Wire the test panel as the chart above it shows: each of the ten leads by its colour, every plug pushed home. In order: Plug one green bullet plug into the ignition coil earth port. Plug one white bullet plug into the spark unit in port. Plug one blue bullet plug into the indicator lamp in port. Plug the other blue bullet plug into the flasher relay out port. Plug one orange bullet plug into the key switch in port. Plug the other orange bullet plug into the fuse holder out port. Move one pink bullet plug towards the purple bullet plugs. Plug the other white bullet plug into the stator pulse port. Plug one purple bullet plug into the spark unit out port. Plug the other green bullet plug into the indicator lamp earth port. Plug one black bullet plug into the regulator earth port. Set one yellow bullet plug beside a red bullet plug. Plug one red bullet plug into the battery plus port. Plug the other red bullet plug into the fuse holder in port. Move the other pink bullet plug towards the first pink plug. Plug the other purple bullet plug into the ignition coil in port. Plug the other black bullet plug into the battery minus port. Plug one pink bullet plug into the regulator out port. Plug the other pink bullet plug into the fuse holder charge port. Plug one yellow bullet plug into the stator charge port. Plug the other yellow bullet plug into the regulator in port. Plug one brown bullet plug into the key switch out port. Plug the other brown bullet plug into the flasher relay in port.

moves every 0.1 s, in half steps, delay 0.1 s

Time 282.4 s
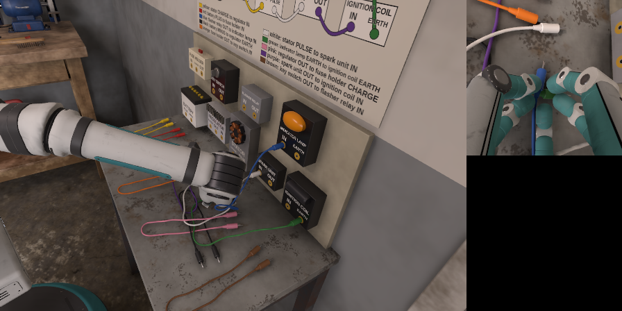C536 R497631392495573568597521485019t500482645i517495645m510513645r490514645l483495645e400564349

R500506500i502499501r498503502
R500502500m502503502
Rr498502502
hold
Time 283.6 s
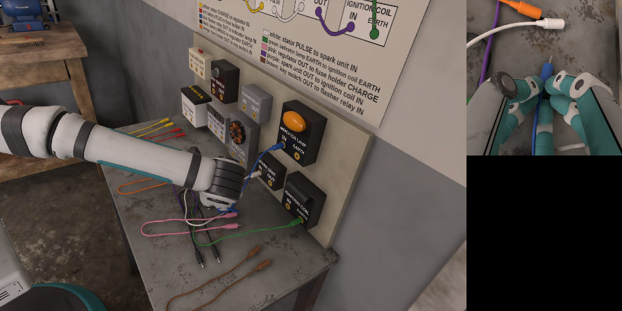C536 R497633392495573568597521485012t500486647i513496647m508511647r492511648l487495648e401565349

Rt500501500i499500500m499499500r501498499l502502499
Rt500503499i495502498m497496498r503494497l506503497
Rt500506497i491503495m494492495r506491494l510504494
Rt500501500i499500500m500499500r500499500l501501500
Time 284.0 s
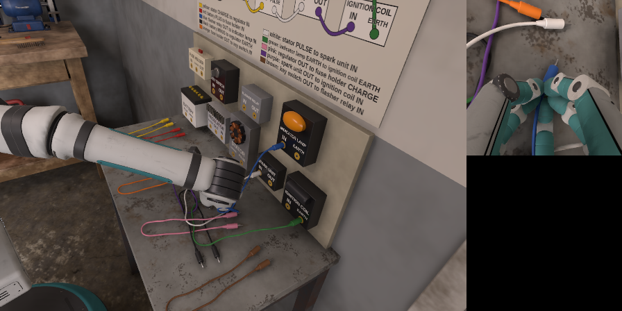C536 R497633392495573568597521485008t500488647i511496646m507509647r493510647l489496647e401565349

Rl500501500
Rr500499500
hold
Rr500497499
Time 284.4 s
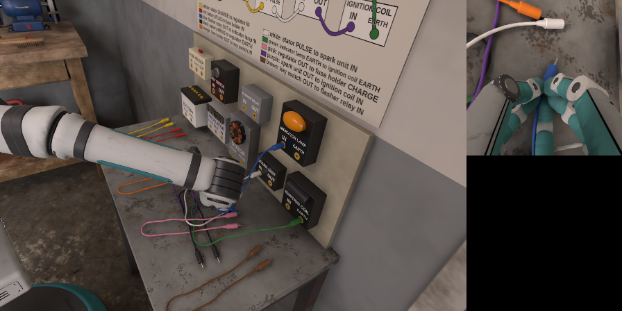C536 R497633392495573568597521485009t500488647i511496647m507510647r493511647l488496648e401565349

hold
R497494501502502501500r501497498l502502498
R497490501504504499500
R497486501506506500500r501496498
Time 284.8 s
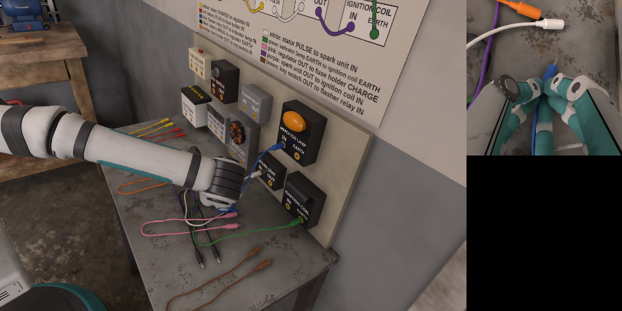C536 R497633392495573568597521485009t500488647i511496647m507510647r493510647l488496647e401565349

R497486503506508500500l503503498
R497488508506506500500
R498490512504504501500r502496498
R500494517
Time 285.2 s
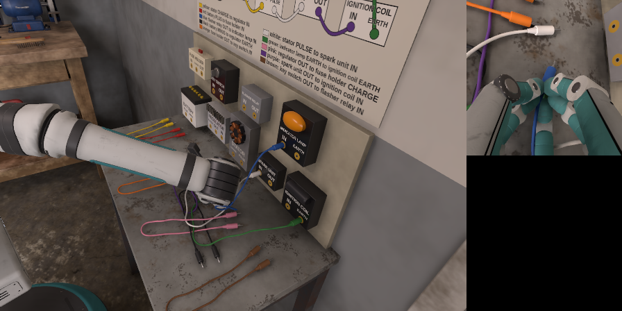C536 R497630393498570571596522481009t500488647i511496647m507510647r493510647l488496647e399563349

R500496519
R501496520r502495498l504504498
R503496520
R501496520
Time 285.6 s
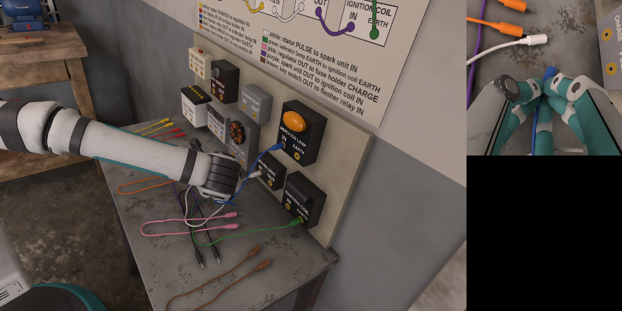C536 R497630397498570572595523480008t500488647i511496647m507509647r493510647l489496647e399564350

R501498520
R501500520l504504497
R500504519r502495497
R500504517
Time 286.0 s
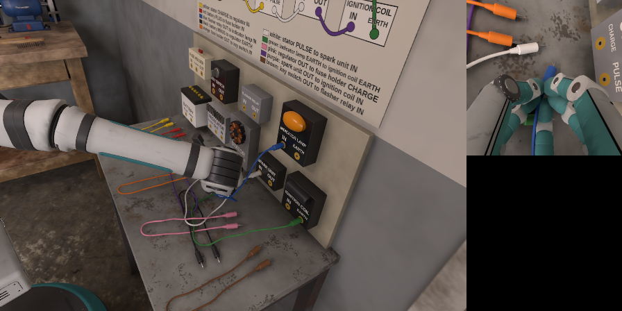C536 R498630402498570572595523480008t500488647i511496647m507509647r493510647l489496647e400564352

R500506517l504505497
R499508515r502494497
R498506512
R498504510
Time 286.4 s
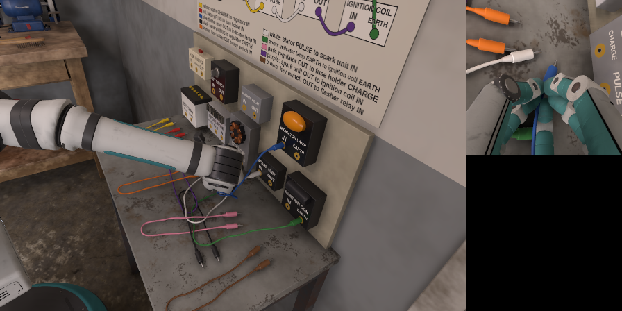C536 R499632405498570572595523480008t500488647i511496647m507509647r493510647l489496647e401565353

R497502508l504505497
hold
R498498499
hold
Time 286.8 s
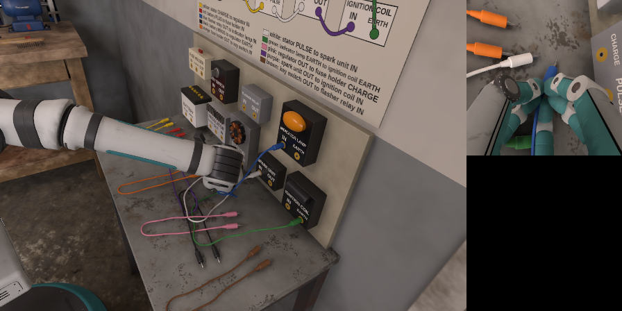C536 R498632407498570572595523480008t500488647i511496647m507509647r493510647l489496647e401565354

hold
hold
Rr502493497l504506497
R498500499
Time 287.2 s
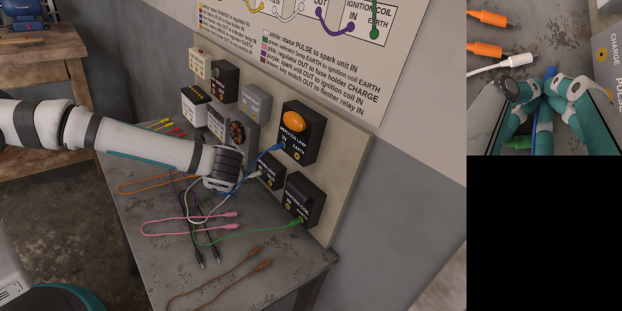C536 R498632407498570572595523480008t500488647i511496647m507509647r493510647l489496647e401565353

R498502499
R498504499
R498504499
R498498499l504506497
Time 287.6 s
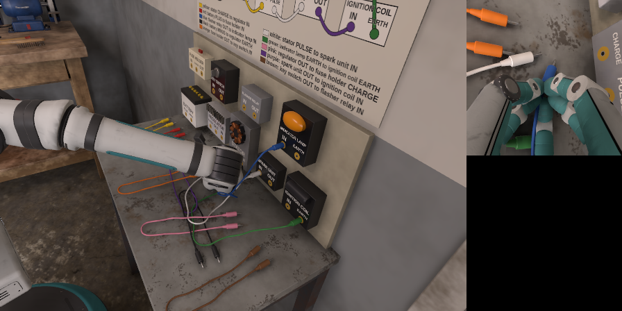C536 R498633407499570572595522480008t500488647i511496647m508509647r494509647l490496647e401565353

hold
hold
hold
hold
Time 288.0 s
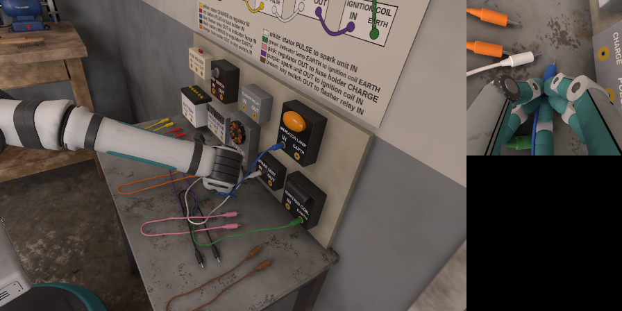C536 R498633407498570572595522480008t500488647i512496647m508509647r494509647l490496647e401565353

Rr502493496
Rm499500499r501493496
R499494504t500497499i503499499m501503499r499496496l500505497
R500490506t500494499i505499499m503505499r496500496l496504497
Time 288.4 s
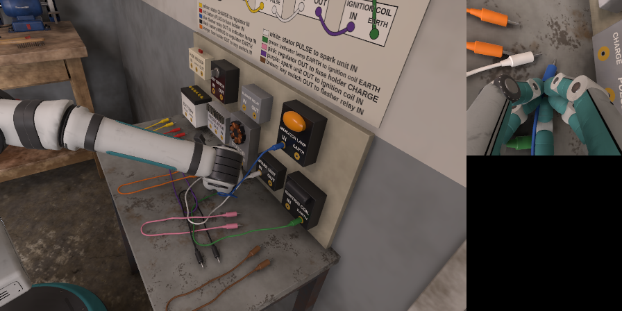C536 R498633407498570572595523480008t500488647i512496647m508509647r494509647l490496647e401565353

R498490506t500495500i505499500l495504498
R497494503r496500497l494503499
Rr497500499l495501500
Rl496500501
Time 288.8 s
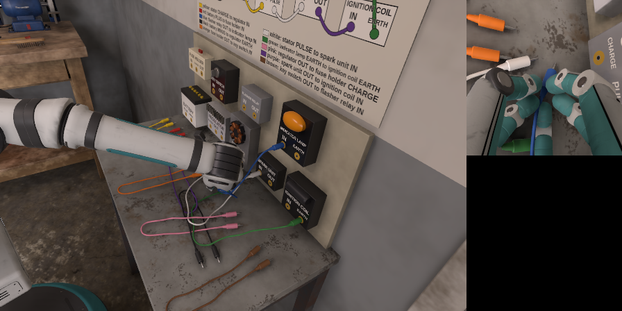C536 R498632408498570572595523480018t500482647i516495646m510514646r490513644l485498644e401565354

Rr499499500
Rr500499501l498499502
Rl499499502
Rr501499501l500498502
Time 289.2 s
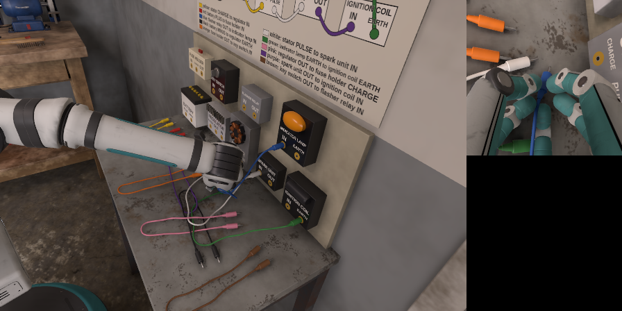C536 R498632408498570572595523480020t500482647i517495647m511514646r488513645l482497645e401565354

Rr501500501l501498501
Rr501501501l502498500
hold
Rr501501500
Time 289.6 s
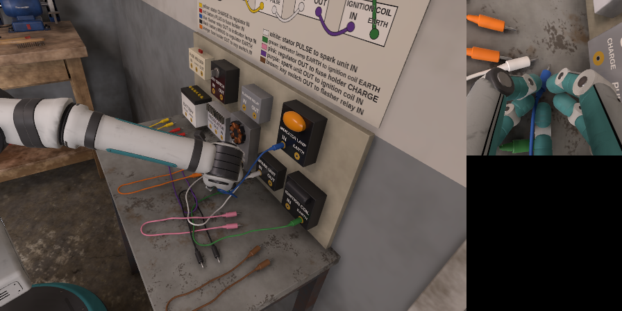C536 R498632408498570572595523480020t500482647i517495647m511514646r489513646l482495647e401565354

hold
hold
hold
hold
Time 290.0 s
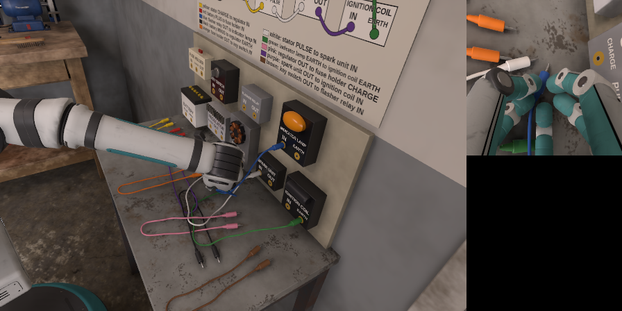C536 R498632408498570572595523480020t500482647i517495647m511514646r490514646l483494647e401565354

R499498502498500499500t500498500i503499500m501502501r498502501l498499500
R499498504494496498500
R498498506490494498500t500498500r499502500
R498498506490494498500m501501500l499500500
R497498508490496498500r500501500
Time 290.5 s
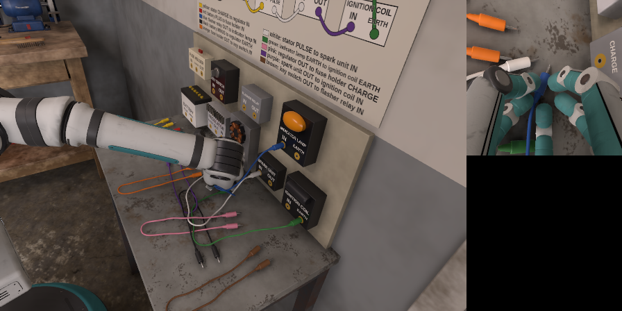C536 R498632409497573569596521482023t500480647i519494647m511516647r488516647l481494647e401565355

R497498508490496498500
R498500506492496499500
R497504501
R498506499
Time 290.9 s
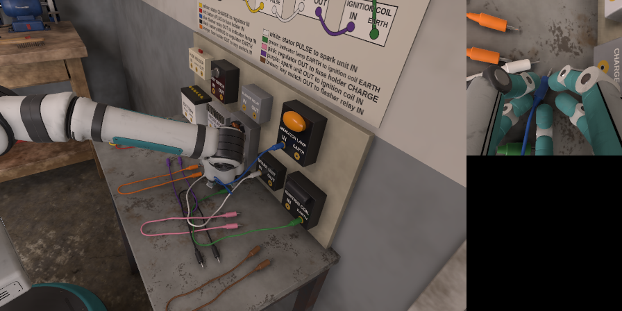C536 R498632410496577563597519483025t500480647i519494647m512516647r488517647l481494647e402566357

R499506497
R498504499
R500504500r499500500
R500506500
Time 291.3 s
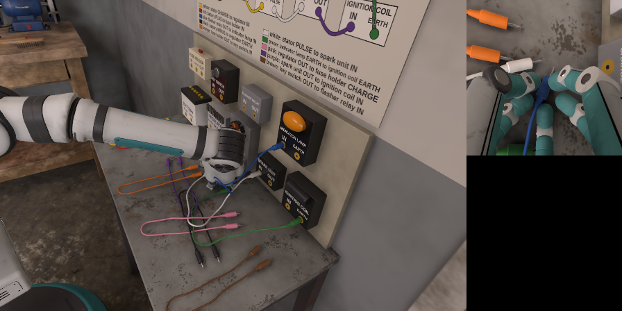C536 R498634410496577563597519483024t500480647i519494647m512516647r489516646l482493646e402566357

R498508499
R497508501l497501501
R497508501r496502502l496501502
Rl495502502
